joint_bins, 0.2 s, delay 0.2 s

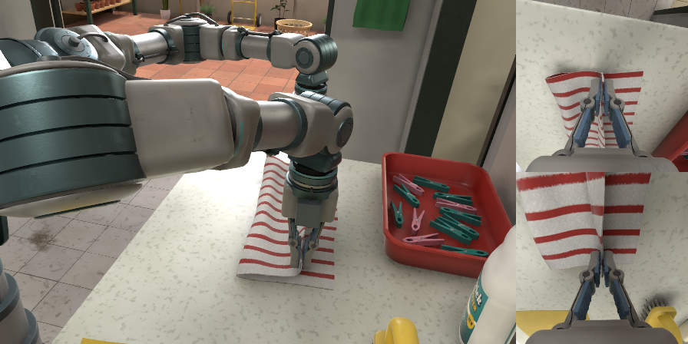R joints 112 -17 -115 62 -60 73 -30, 473 181 34, 0 0 -100, 98 19 0, 4. L joints 58 84 -49 107 88 -96 -58, 401 492 36, 0 0 -100, 98 19 0, 3. Torso joints 319. Camera 544 -302 463, -25 82 -51, 95 32 5

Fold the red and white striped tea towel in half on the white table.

127 128 129 124 129 129 125 148 130 125 129 125 126 123 128 148 128
